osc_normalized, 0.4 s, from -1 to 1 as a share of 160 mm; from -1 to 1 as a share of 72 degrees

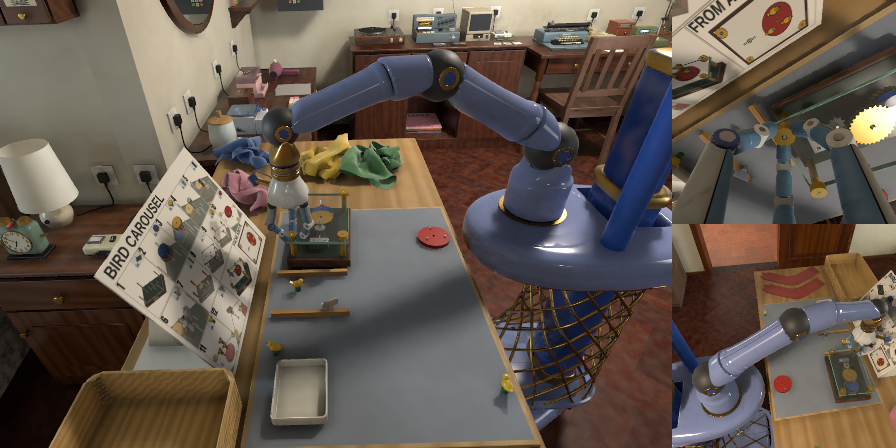R 656 115 98, 0 0 -100, -87 -50 0, 18, tips 0 -17 146, 16 8 146, -15 8 146. Base. Camera 556 849 648, 0 -81 -58, -100 2 -3

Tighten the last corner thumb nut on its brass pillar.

[0.003, -0.001, 0.000, 0.000, 0.000, 0.000, 0.85, 0.000, -0.058, 0.024, 0.080, 0.039, 0.043, -0.072, 0.042, 0.042, 0.000, 0.000, 0.000]
